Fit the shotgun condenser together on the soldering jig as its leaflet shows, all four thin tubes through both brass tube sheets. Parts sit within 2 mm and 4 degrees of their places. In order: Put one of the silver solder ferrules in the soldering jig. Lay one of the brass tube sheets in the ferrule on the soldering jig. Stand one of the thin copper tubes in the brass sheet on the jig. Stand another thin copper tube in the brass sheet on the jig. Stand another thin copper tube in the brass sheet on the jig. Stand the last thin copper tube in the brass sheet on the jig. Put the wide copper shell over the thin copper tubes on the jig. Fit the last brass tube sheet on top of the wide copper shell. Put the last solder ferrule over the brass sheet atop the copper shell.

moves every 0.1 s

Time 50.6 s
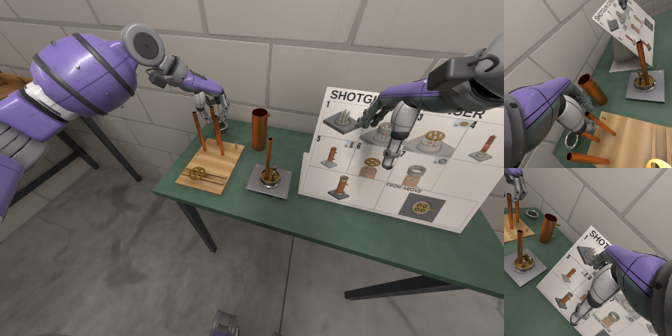C550 R562555319500600500503500600096t515488623i521606624m504606625r487607622e618521246 L475572365505600502412505453016t515469625i523437625m506437625r490460566e403543302 E517550

hold
Lt500496500i500505500m500504500
Lt500497500i500505500m500504500
Lt500499500i500505500m500504500
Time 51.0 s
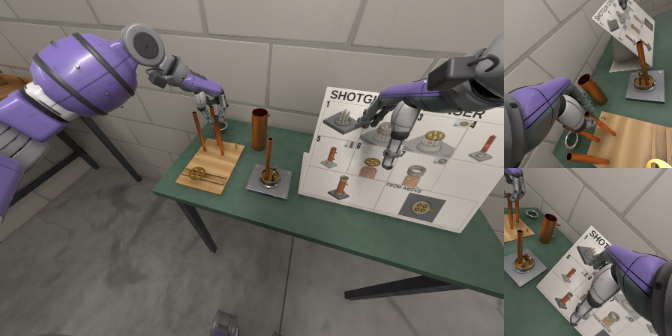C550 R562555319500600500503500600096t515488623i521606624m504606625r487607622e618521246 L475572365505600502412505453007t515464625i524443626m506443625r490460566e403543302 E517550

Lt500501500i500501500m500502500
Lt500493498i499503499m500501499
Lt501486496i499505498m500503498r500500497
Lt502481494i498508497m500506497
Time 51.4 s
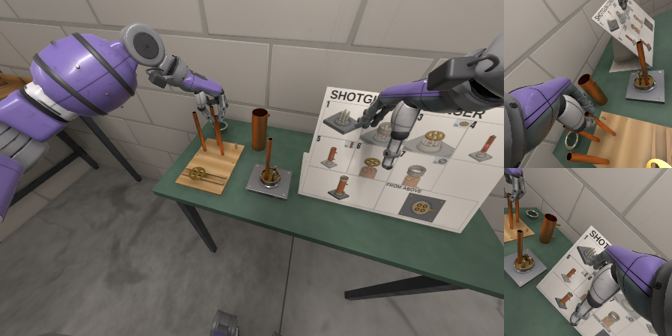C550 R562555319500600500503500600096t515488623i521606624m504606625r487607622e618521246 L475572365505600502412505453004t515463624i524443626m506443625r490460564e403543302 E517550

Lt502484494m500507497r500500497
L500498500t502484494i498510496m499509496r500500497
L500488500
L502477500r500500497
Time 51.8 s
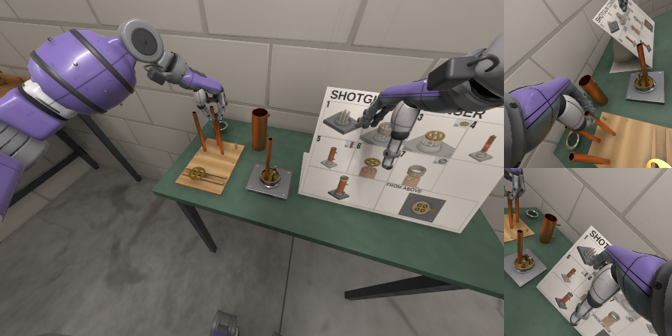C550 R562555319500600500503500600096t515488623i521606624m504606625r487607622e618521246 L475569365505600502412505453003t515462624i524444625m505444625r490460561e403543302 E517550

L513472494m500507497r500499497
L526475486
L538480478
L545485474r500499498
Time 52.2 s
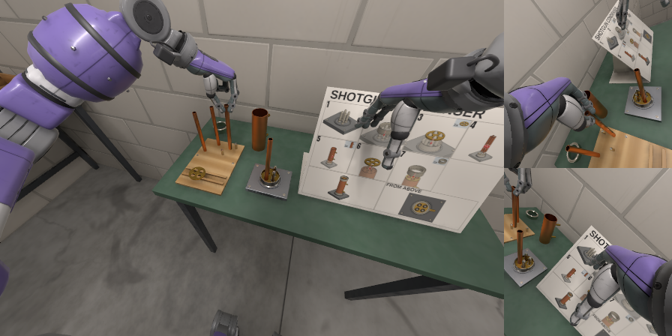C550 R562555319500600500503500600096t515488623i521606624m504606625r487607622e618521246 L487560359505600502412505453003t515462624i524444625m506444625r490459558e407541306 E517550

L549488472e522496516
L549488473e525495517
L546488475r500499499e527495517
L541490477e527497515
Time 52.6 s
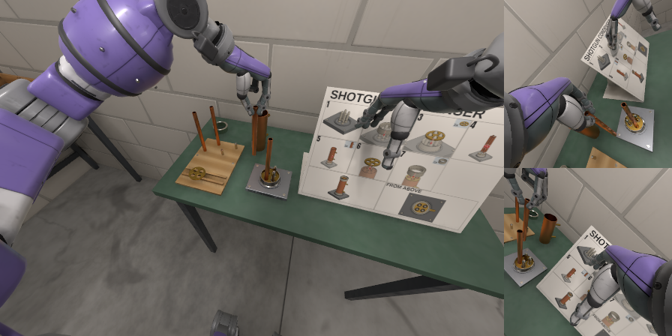C550 R562555319500600500503500600096t515488623i521606624m504606625r487607622e618521246 L506555348505600502412505453003t515462624i524444625m506444625r490458556e417539312 E517550

L530494483e519498510
L519496489500500499500
L510498494
L505498496
